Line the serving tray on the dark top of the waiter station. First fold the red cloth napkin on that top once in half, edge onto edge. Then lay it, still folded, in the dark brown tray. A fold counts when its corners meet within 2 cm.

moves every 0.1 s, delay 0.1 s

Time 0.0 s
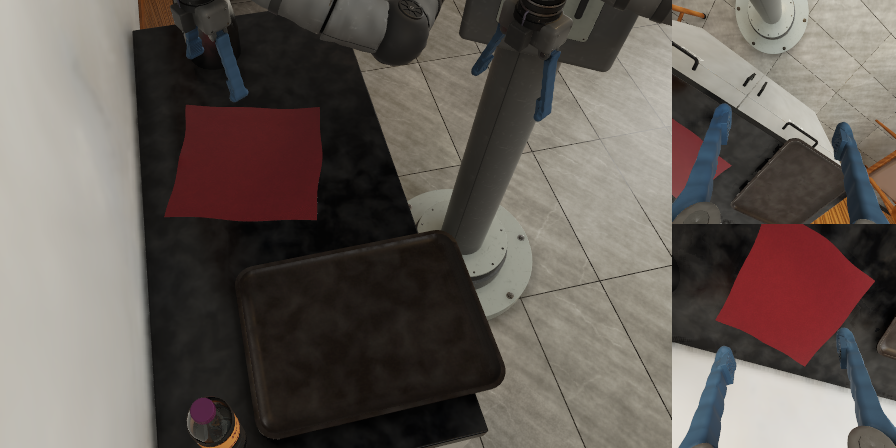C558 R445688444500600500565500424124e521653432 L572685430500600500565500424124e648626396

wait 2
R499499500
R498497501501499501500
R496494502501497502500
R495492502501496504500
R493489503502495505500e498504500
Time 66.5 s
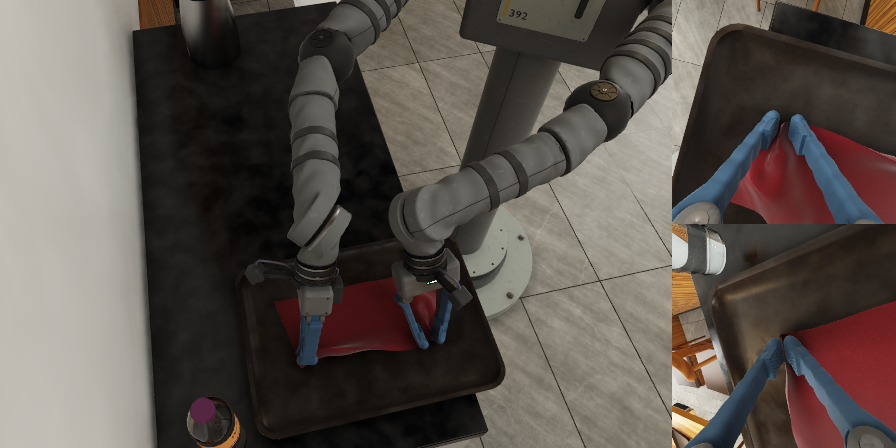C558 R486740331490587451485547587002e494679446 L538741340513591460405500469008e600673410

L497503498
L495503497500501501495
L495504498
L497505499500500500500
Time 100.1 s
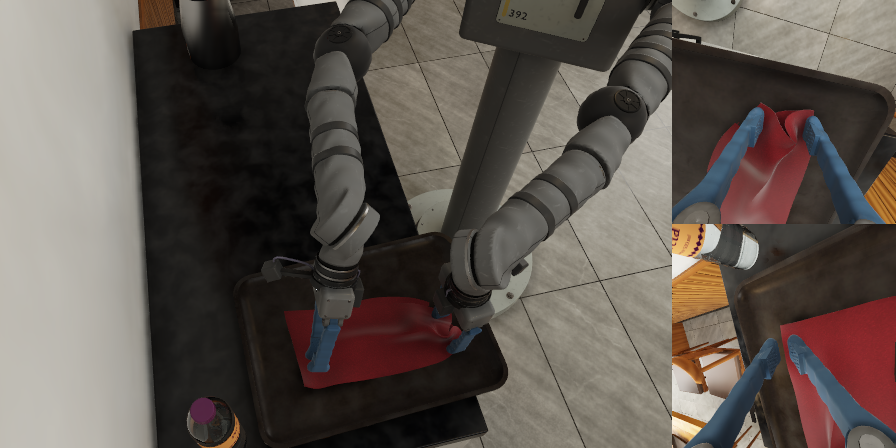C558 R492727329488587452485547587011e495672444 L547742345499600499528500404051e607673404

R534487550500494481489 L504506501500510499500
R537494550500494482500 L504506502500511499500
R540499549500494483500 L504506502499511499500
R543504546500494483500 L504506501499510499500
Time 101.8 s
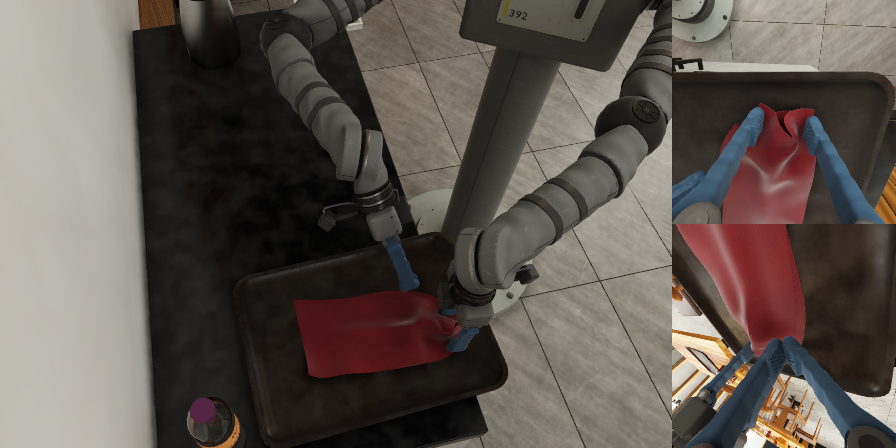C558 R531732362536580452496553585000e474689469 L549742345499600500509500400051e612673401

R516505499
R517505498
R516506498
R515507497
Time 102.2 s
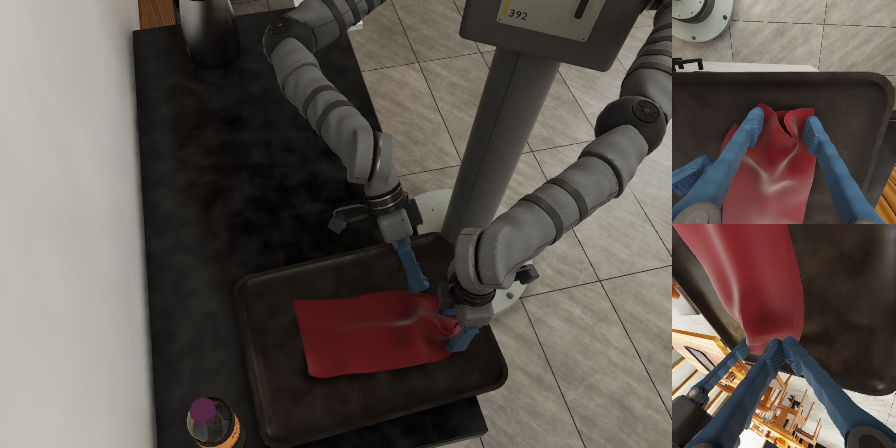C558 R537734361536580452496553585000e476690467 L549742345499600500509500400051e612673401

R513509497500499500500
R509509497
R505505498
R503501498
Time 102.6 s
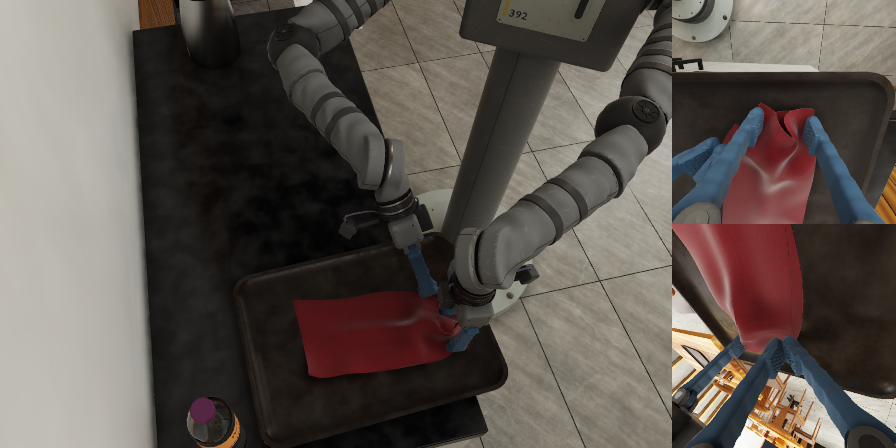C558 R540737360537580452495553585000e478692465 L549742345499600500509500400051e612673401

R501499499
hold
hold
hold
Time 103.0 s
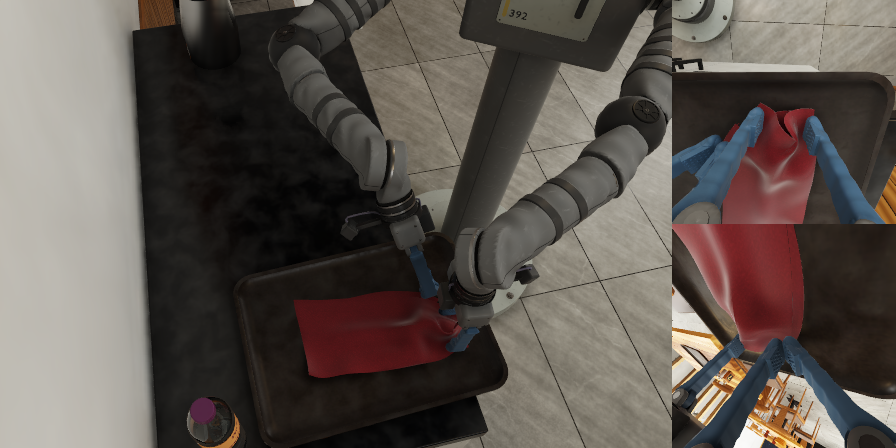C558 R540736360537580452495553585000e478692465 L549742345499600500509500400051e612673401

hold
R500501500
hold
hold
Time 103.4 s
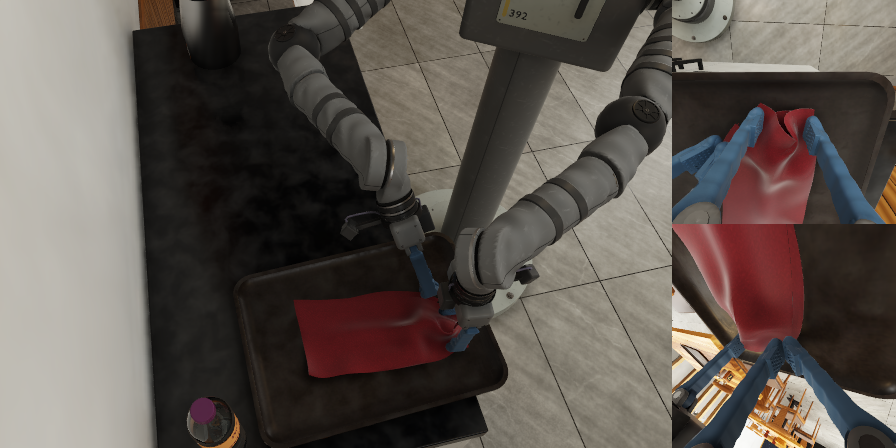C558 R540737360537580452495553585000e478692465 L549742345499600500509500400051e612673401

hold
R500501500
hold
hold
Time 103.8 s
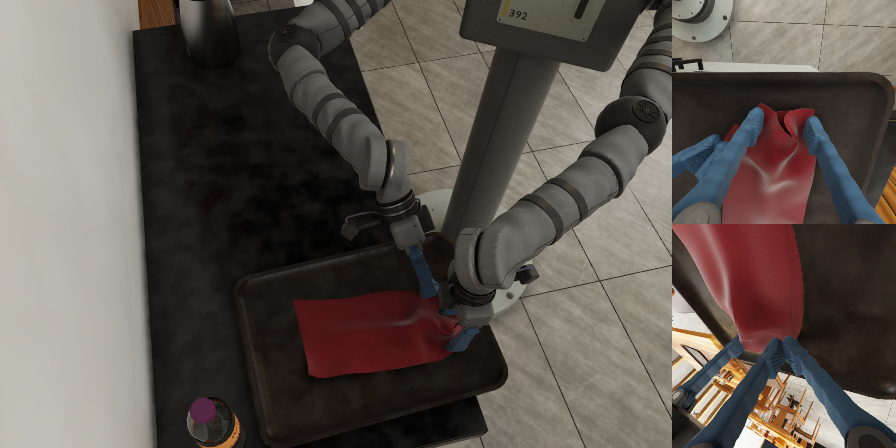C558 R540737360537580452495553585000e478692465 L549742345499600500509500400051e612673401

hold
hold
hold
R500501499
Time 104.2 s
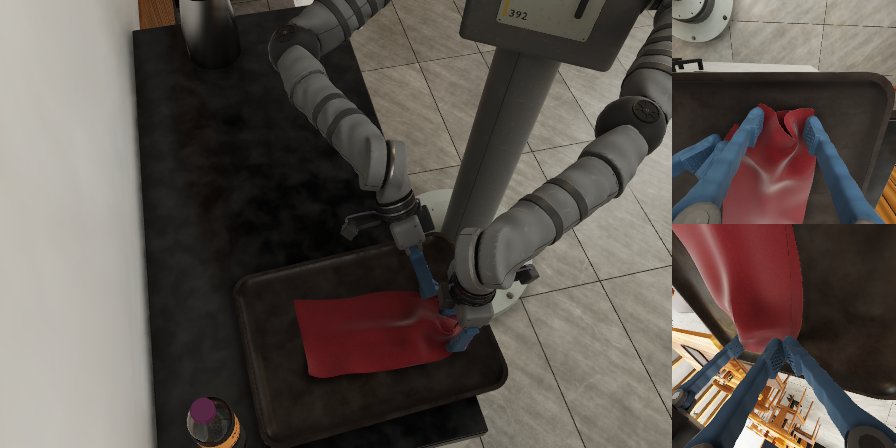C558 R540737360537580452495553585000e478692465 L549742345499600500509500400051e612673401

hold
hold
hold
hold
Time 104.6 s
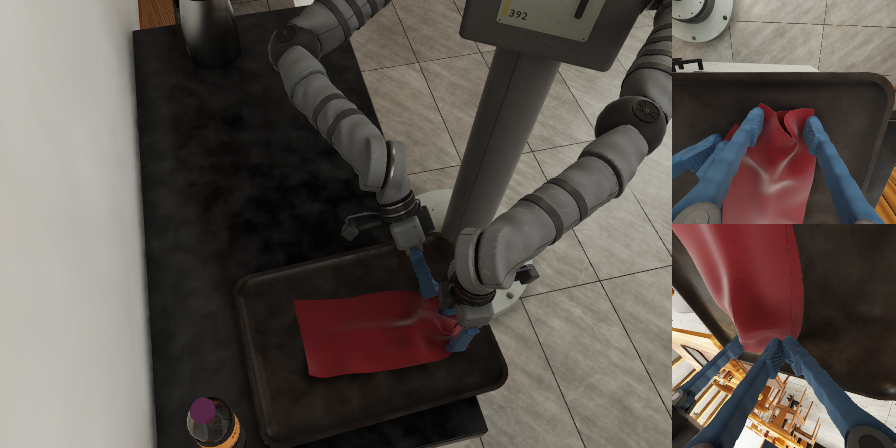C558 R540737360537580452495553585000e478692465 L549742345499600500509500400051e612673401

hold
R500501500
hold
hold
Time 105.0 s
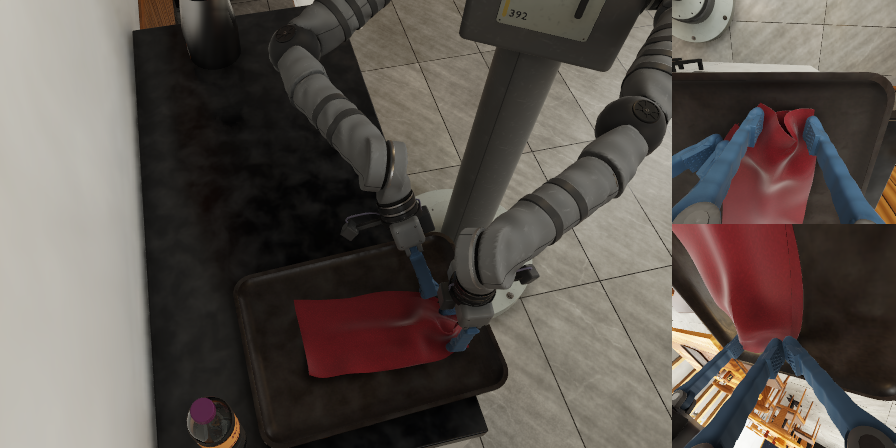C558 R540737360537580452495553585000e478692465 L549742345499600500509500400051e612673401

hold
R499501500
hold
hold
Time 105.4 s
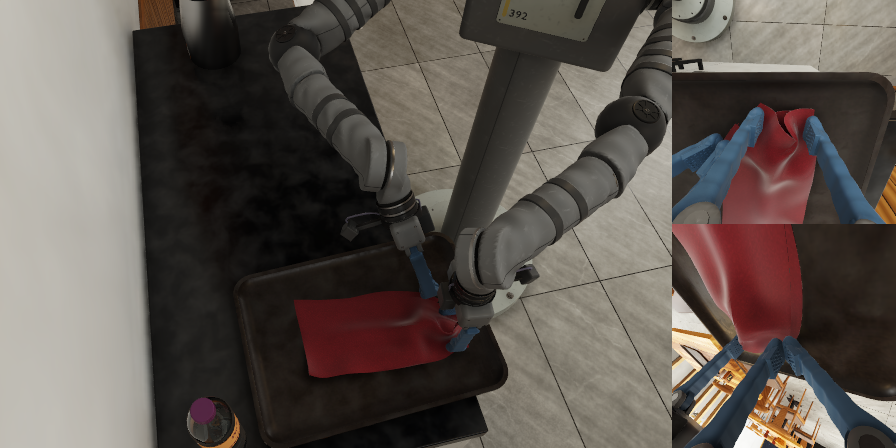C558 R540737360537580452495553585000e478692465 L549742345499600500509500400051e612673401

hold
hold
hold
R500501499
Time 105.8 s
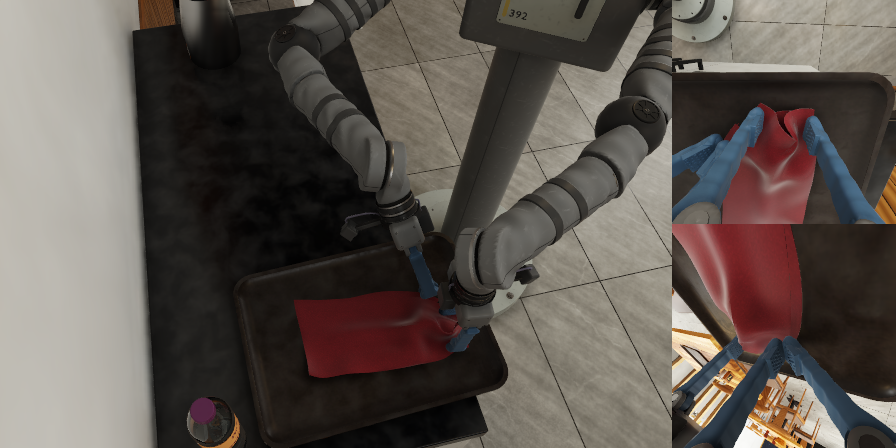C558 R540737360537580452495553585000e478692465 L549742345499600500509500400051e612673401

hold
hold
hold
R500504500
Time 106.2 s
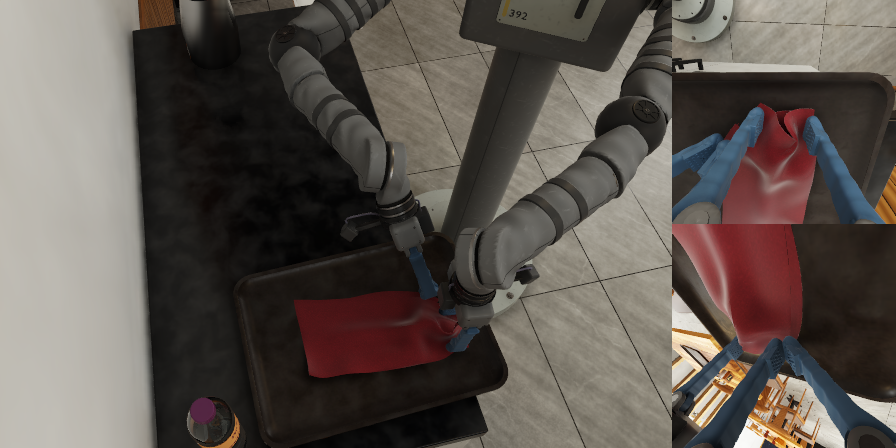C558 R540737360537580452495553585000e478692465 L549742345499600500509500400051e612673401

R500507500500501500500
R500509499
R500507499
R500504499
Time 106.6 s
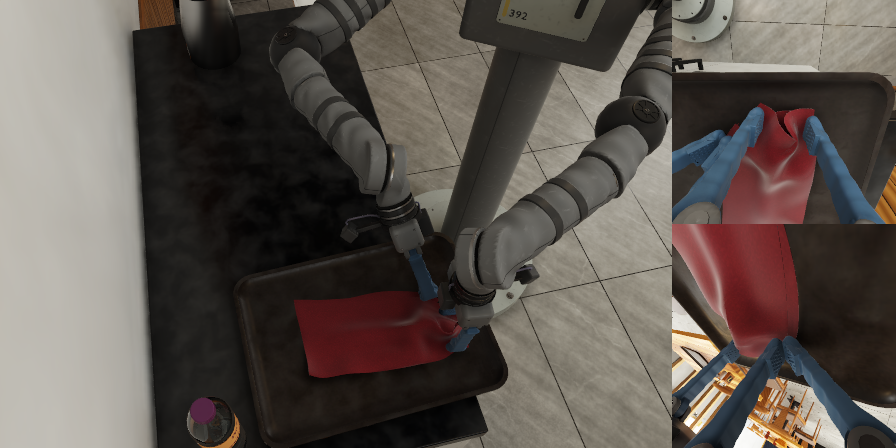C558 R540740360536580452496553585000e479694466 L549742345499600500509500400051e612673401

hold
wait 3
R500501500
R500501500499499500500
hold
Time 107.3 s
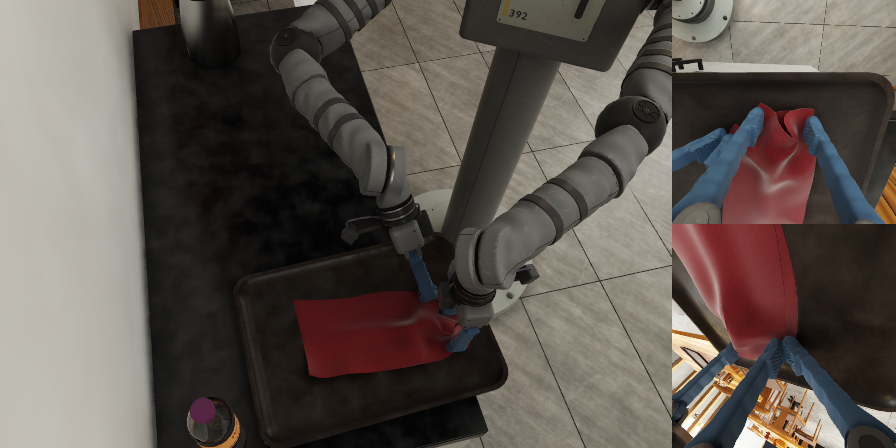C558 R540740360536580452496553585000e479694466 L549742345499600500509500400051e612673401

hold
hold
R500502499501501499500
hold
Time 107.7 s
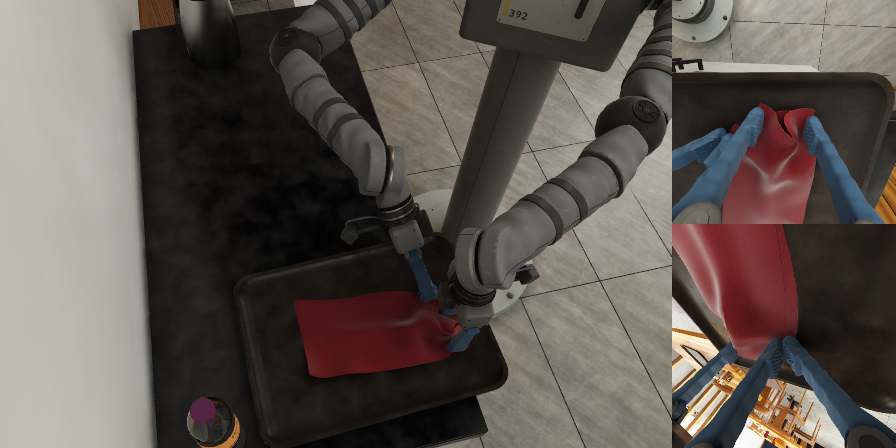C558 R540740360537579451496554584000e478694466 L549742345499600500509500400051e612673401

R500502500
hold
hold
R496502502
R491502505
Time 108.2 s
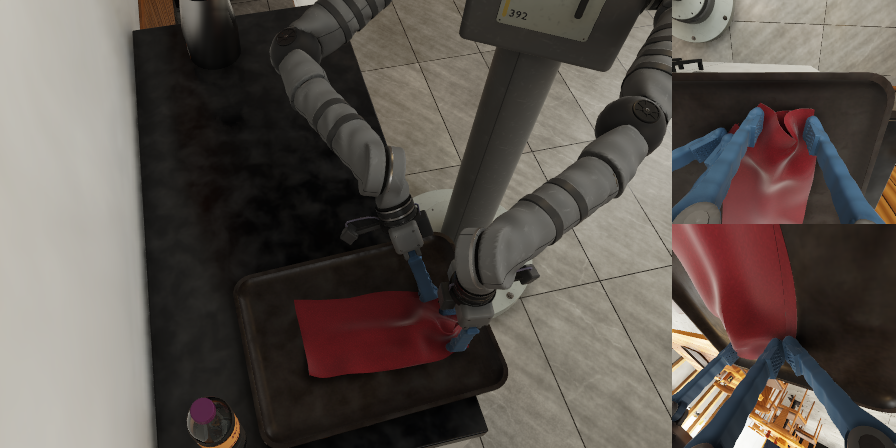C558 R540741360537579452497553585000e478694466 L549742345499600500509500400051e612673401

R488502506
R486502506
R485502505
R484502504
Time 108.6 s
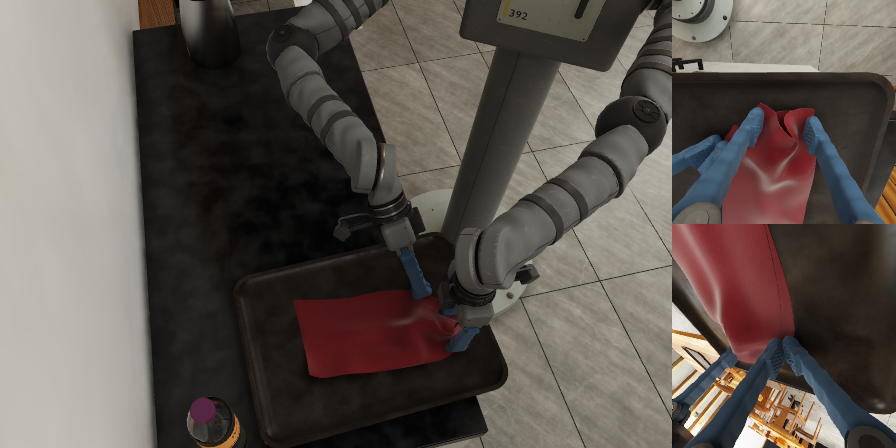C558 R536741362537579452497553585000e476694469 L549742345499600500509500400051e612673401

R484501503
R483501502
R482501501
R482501500
